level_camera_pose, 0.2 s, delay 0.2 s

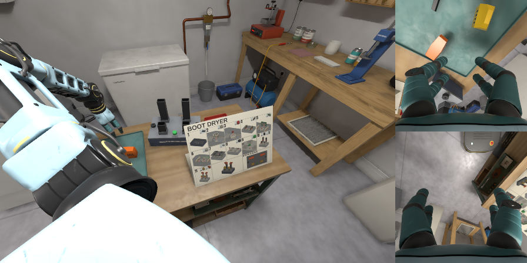R 415 290 -9, 0 100 0, -74 0 67, 112, tips 19 -66 131, 19 66 131, -19 66 131, -19 -66 131. L -412 524 477, 3 100 3, -76 0 65, 48, tips 19 32 131, 19 -32 131, -19 -32 131, -19 32 131. Base. Head 42 48. Camera 673, 0 74 67, 100 0 0
R604573248500600500426500567112t500500500i500500500m500500500r500500500 L397631369503600503424500565048t500500500i500500500m500500500r500500500 B500500500 E500500

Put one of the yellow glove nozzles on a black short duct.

L376639363500600500445500584048i500499500m500499500r500501500
